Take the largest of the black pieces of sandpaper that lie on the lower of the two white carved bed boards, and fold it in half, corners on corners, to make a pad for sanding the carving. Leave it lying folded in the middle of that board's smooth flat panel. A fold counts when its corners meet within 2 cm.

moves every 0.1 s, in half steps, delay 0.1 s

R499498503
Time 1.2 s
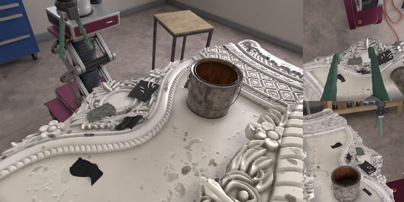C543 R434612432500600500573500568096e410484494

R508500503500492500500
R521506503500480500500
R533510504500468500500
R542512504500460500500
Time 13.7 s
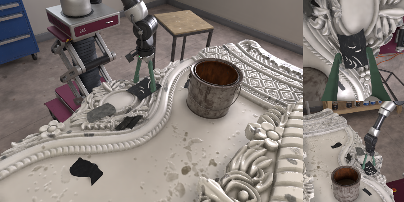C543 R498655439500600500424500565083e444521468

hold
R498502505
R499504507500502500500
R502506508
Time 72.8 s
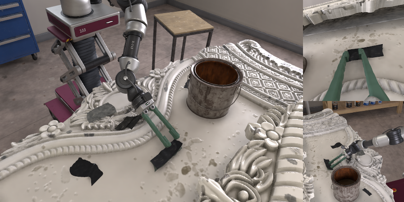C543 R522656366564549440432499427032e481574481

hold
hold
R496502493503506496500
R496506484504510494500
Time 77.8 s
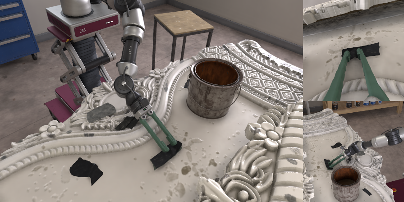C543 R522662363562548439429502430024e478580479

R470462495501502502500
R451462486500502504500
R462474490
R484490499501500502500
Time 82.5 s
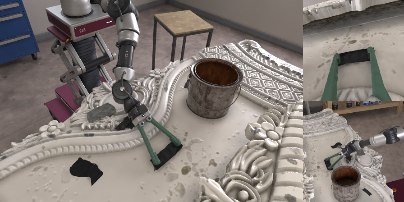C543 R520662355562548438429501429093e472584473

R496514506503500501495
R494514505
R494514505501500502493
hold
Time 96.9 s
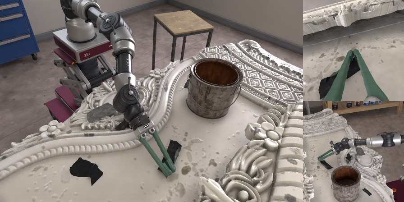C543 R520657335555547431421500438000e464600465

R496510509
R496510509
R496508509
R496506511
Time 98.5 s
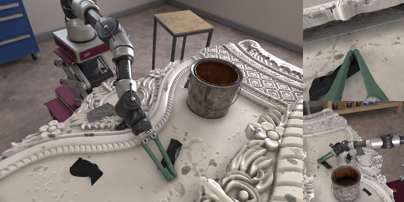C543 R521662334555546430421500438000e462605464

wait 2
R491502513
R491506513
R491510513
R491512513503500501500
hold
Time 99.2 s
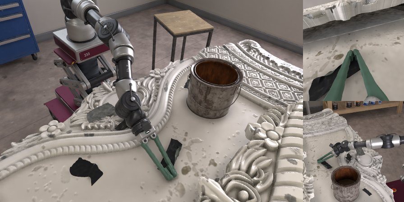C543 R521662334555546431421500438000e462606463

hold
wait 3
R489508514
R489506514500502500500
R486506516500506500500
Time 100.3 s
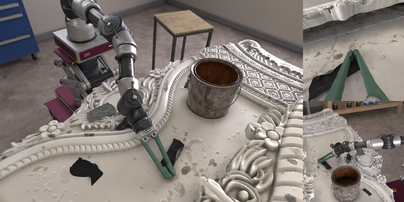C543 R520662335550546427418500443000e466603467

R474506524501520502500
R476506523502520499500
R478508522500518500500
R478508522501518502500
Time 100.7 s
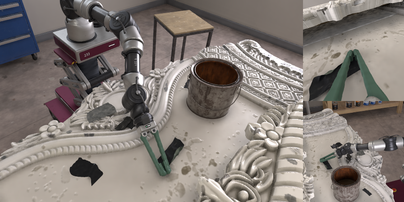C543 R515662338539546420410501457000e475600475

R481510521501514502500
hold
hold
hold
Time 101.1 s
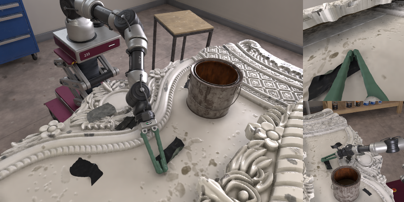C543 R514662339532546417407500464000e477600477

R492500511
R493494513
R493476513
R493466517503498501514
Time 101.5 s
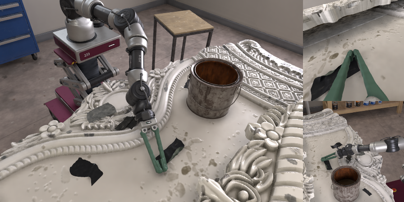C543 R513660339532546417407500464000e477597477

R496462529503486501500
R500468545503472501520
R501480551503464501500
R499484547503464501503
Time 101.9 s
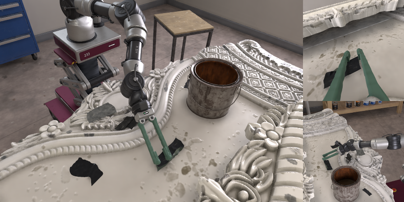C543 R514652346545547424414500449024e478589480

R499494543503466501500
R501496533503468501500
R499500521502480499500
R497500508502492499500
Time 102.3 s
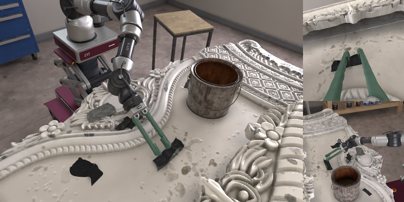C543 R514651352559548435426500433026e476586478

hold
hold
hold
hold
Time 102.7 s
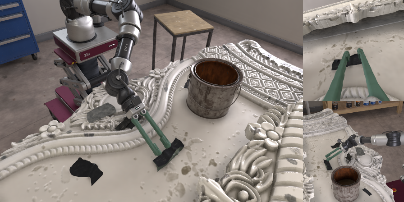C543 R515651352560548436427500432026e475586478

R499506476500490500495
R501514453500480500500
R495520458500482500500
R496516484499488498500
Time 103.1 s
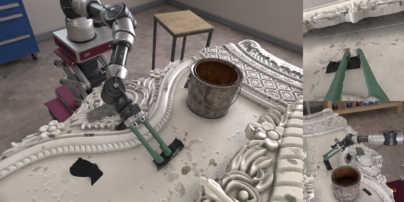C543 R515654345565549442433500426021e469591471

R499506498
hold
R496496504
hold
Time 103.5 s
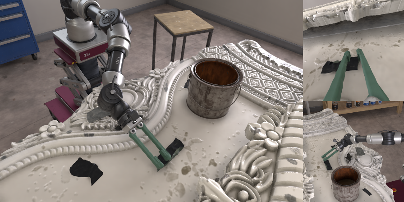C543 R515656344567548444436500423021e464596466

hold
hold
R498500505
R497506504
R497508504
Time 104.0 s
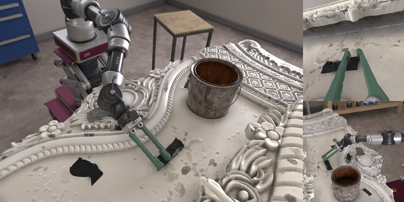C543 R515656344567548444436500423021e464596465

R497508504
R499508503
R499510503
R499510503
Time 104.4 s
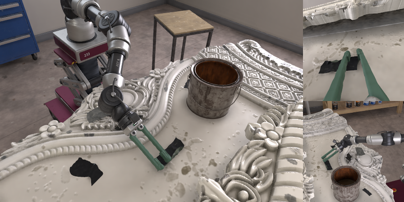C543 R516658343567548444436500423021e463598465

R500508504
R498508505
R498508505
R497508504
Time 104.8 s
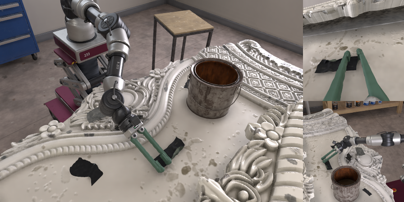C543 R516661343567548444436500423021e462600464

R496508504
R496510506
R495512507
R496498506
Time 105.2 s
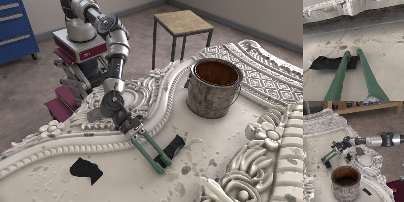C543 R517662342568548444436501423021e462601464

hold
hold
R494498505
hold
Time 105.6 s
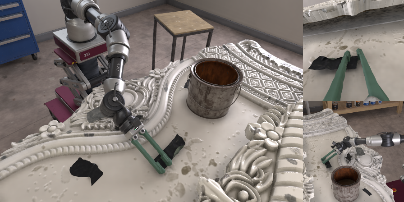C543 R517662342567548444436501423021e462601464

hold
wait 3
R495502507
R495504507
R495508507
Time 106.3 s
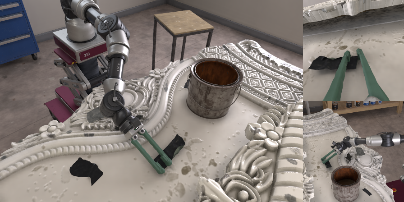C543 R517662342567548444436501423021e462601464

hold
R494510505
hold
hold
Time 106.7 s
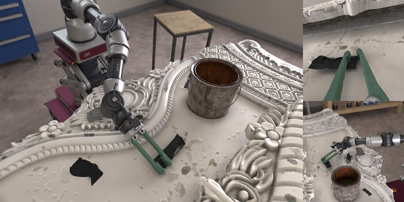C543 R517662342568547444436501423021e462601464

hold
R495510507501500502500
R495510507504500498500
R495512507505500497500
hold
R495512507503500501500
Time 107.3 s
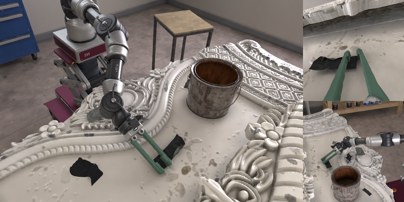C543 R516662342569547444436503423021e461602463

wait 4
R495514507501500502497
hold
hold
hold
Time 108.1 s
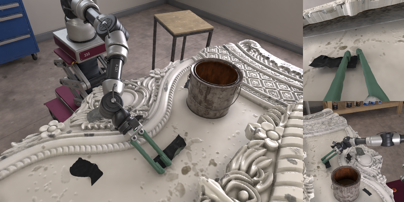C543 R516662342569547444436503423019e461602463

R497514508504500503495
hold
R497514508501498502495
hold
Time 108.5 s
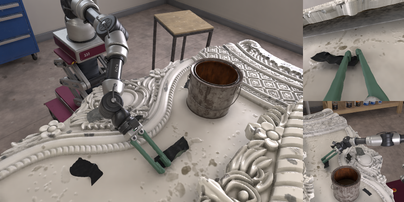C543 R516662342568547444436503423013e461602463

R496512509503500501500
hold
R497514508
hold
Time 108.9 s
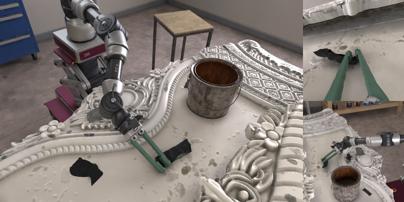C543 R516662342569547444436503423012e461602463

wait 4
R496498506501500502500
R496496506501500502503
R497490508
R496480509500500500505
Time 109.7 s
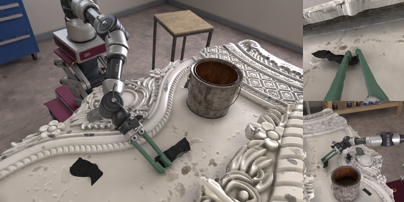C543 R516661342568548445436503423015e461601463

R496468509
R492464511500500500508
R493462521
R495468536
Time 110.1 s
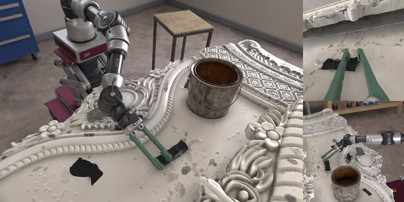C543 R516656343568547444436503424027e462597464

R506476553500500504500
R509488558497500508500
R508494538
R501498515
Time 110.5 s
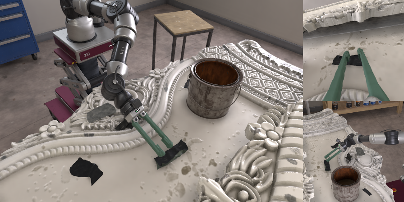C543 R518652354567548443436500424027e472587474

R497500504
hold
R501500506501498502505
R510514515500490500500
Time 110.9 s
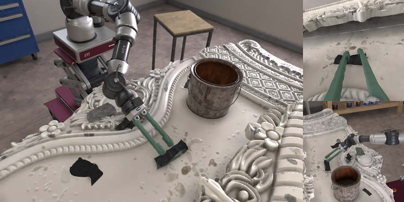C543 R518652354567549444436500423031e472587474

R521528523500482500500
R517536521500486500500
R509532513
R504524509
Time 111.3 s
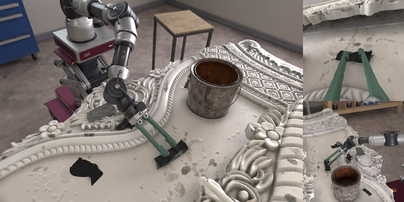C543 R521659357571549450443500418032e471592473

R502516504
R499508503
R496502502
hold
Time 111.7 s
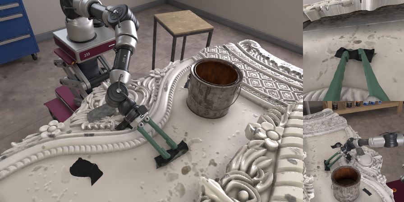C543 R522661357572549450443500418032e471594472

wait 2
R497500504
R497502504
R497502504
R497502504
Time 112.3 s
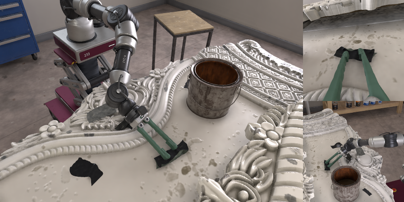C543 R522662357572549450443500418032e471594472

R496502502500506500500
R496502500500514500500
R497502499500522500500
R498502501500528500500
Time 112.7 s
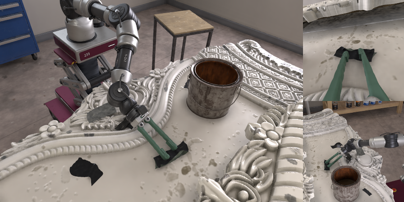C543 R522662356567549444436500423032e474593475

R498502501500534500500
R500502500500538500500
R500502500499540503500
R498502501499540503500
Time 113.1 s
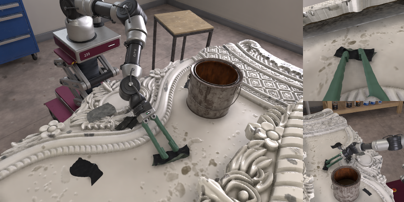C543 R522662356551549429418501442032e482591484

R499504503501540502500
R497506504501538502500
R496506506499538503500
R496506506499538503500
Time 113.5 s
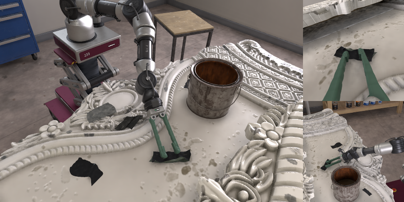C543 R522662355529549418405500467032e486591490

R498504505500534500500
R497504504500530500500
R496504504499522503500
R496504506499514503500
